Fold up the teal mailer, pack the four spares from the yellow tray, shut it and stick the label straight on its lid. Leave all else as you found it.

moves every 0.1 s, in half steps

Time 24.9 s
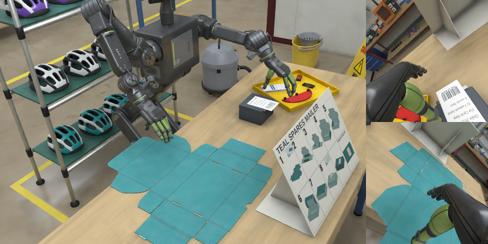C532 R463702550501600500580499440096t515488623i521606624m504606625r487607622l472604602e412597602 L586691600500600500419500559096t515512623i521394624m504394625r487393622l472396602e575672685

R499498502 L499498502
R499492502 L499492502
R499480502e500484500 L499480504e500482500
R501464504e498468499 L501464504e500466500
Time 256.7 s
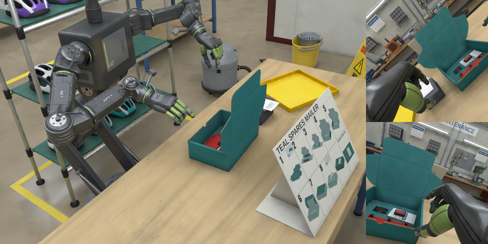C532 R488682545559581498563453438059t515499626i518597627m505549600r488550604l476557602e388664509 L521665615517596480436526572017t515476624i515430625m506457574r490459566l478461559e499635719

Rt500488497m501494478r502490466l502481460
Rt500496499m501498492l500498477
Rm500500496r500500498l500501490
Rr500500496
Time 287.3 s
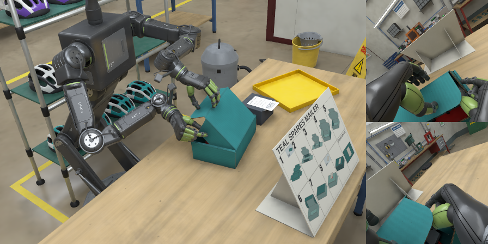C532 R506693532592533480479501402000t515536625i517555625m507545562r490542556l478541551e402698535 L510675551531594485415534540054t515488624i521420625m504419625r487418622l473416609e497644642

R456496516t500479499i499518501r500499504l500499503e470500494
R424496524500498500500t500483499m500499508r500498507l501498506e443500486
R427492502499488502500t500492500i499508500e424482463 Lt499500500
R447490469499476504500t500500501m500500506r500500504l500500503e413454440
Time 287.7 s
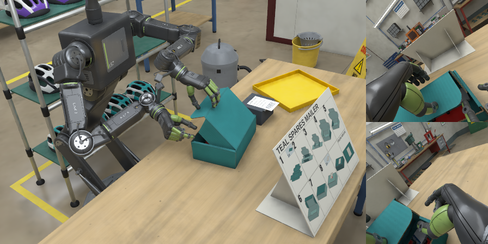C532 R494693534593534484482501402026t515517624i516573626m507543570r490541563l478539556e391696531 L510675552531594485415534540054t515488624i521420625m504419625r487418622l473416609e497644642

R464486447497468503500t500502501m500500504r500500502l500500502e405428426 Lt499499500
R469482438496464505500r500500502l500500502
R469482438498462506500m500500502 Lt500499500
R474484442499462504500
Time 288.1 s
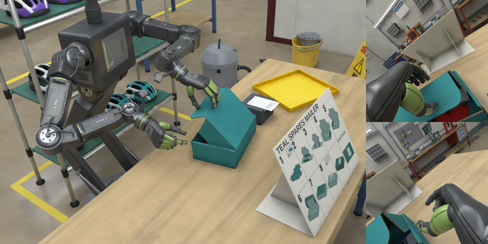C532 R487690523593537504505499400025t515519625i515574625m507543573r490541565l478539558e370677516 L510675551531594485415534540054t514488624i521420625m504419625r487418622l473416609e497644642

R500496453498464506500r500500501l501500501 Lt501499500
R526504463498464506500
R541510468496464505500 Lt501499500
R545514469496464505500
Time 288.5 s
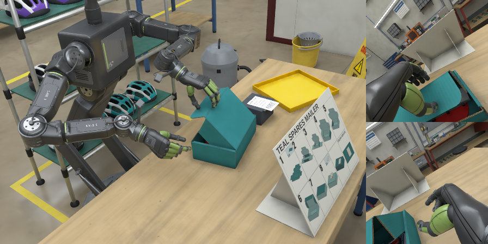C532 R490691513586541532536498407025t515519625i515574625m507543574r490541566l479539560e366666511 L510675552531594485415534540054t515488624i521420625m504419625r487418622l473416609e497644642

R544514473499466504500
R539512474499468504500
R535510480497472503500
R527504484497480501500
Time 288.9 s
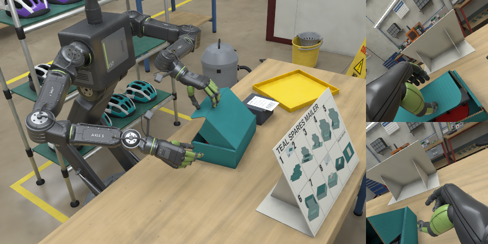C532 R499695508574543551557498418025t515519625i515574625m507543574r490541566l479539560e375658507 L510675551531594485415534540053t515488624i521420625m504419625r487418622l473416609e497644642

R521504488497484501500
R519504488497486503500 Lt501498500
R524504485497484503500
R533512480499476504500e584456502 L499498502
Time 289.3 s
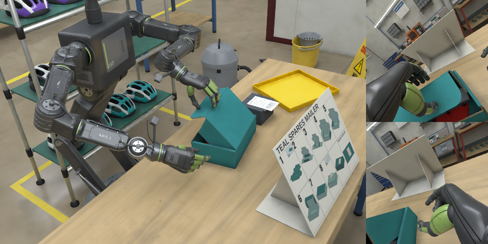C532 R504696505567544559567498426025t515519625i515574625m507543574r490541566l479539560e387646505 L510675552531594485415534540053t515487624i521420625m504419625r487418622l473416609e497644642

R538514477498470506500
R523510489498480506500
R506500500497494501500 Lt501499500
hold
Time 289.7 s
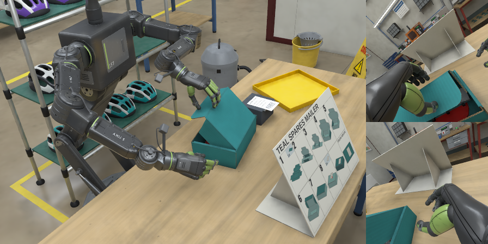C532 R509698501557546568577499436025t515519625i515574625m507543574r490541566l479539560e400642507 L510675551531594485415534540053t515487624i521420625m504419625r487418622l473416609e497644642

hold
hold
Lt500501500
Rt509510500i506510500m499496502r500497503l501498503
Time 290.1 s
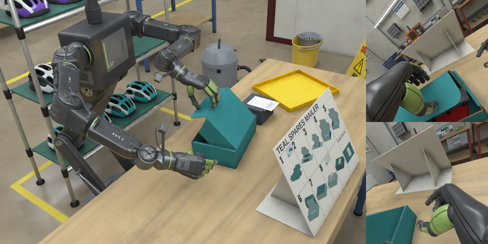C532 R509698502557547568577499436025t515519625i515574625m507543574r490541566l479539560e399642507 L510675551531594485415535540052t515486624i521420625m504419625r487418622l473416609e497644642

Rt516522498i505517501m499500507r500501508l500501507
Rt516522497i505512501m499503509r499502509l499501508
Rt513520496i501506501m499504510r499503509l498501508 Lt500501500
Rt510511496i500504500m499505510r499503509l498502508
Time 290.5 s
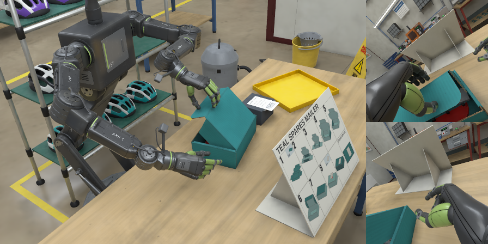C532 R509698502557547568577499436010t532541622i521588626m505544583r489542575l478540568e399643507 L510675551531594485415534540052t515486624i521420625m504419625r487418622l473416609e497644642

Rt509506497i500505500m500506509r499504509l499503508
Rt508502498i500505500m500507509r500505509l499504508
Rt507500498i500504500m500507509r500506509l500505508
Rt507500498i501504500m500508509r500507509l500506507 Lt500502500
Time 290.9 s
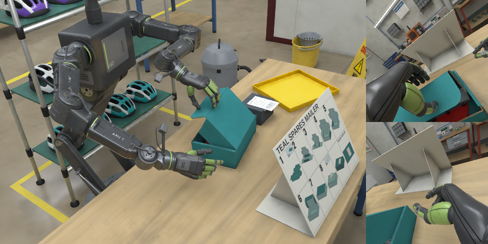C532 R509698502557547568577499436011t543547619i520594626m505552595r489547587l477543578e399643507 L510675551531594485415534540052t515487624i521420625m504419625r487418622l473416609e497644642

Rt507500498i501504500m500509508r500507508l500507507
Rt506500498i500504499m500510508r500508508l500507507
Rt507501498i500505499m500511507r500509507l500508506 Lt499501501
Rt507501498i500505499m500511507r500510507l500509506
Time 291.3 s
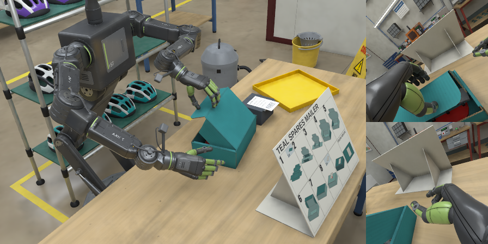C532 R509698502557547568577499436019t551547617i521599626m505563606r489556597l477552587e399643507 L510675551531594485415534540053t515487624i521420625m504419625r487418622l473416609e497644642

Rt499500501i500503500m500493502r500493502l501495501
Rt506501497i500504499m499496503r500496503l500496502 Lt499501500
Rt507501497m499509505r500508505l500499503
Rt507501497m500513506r500511507l500508505
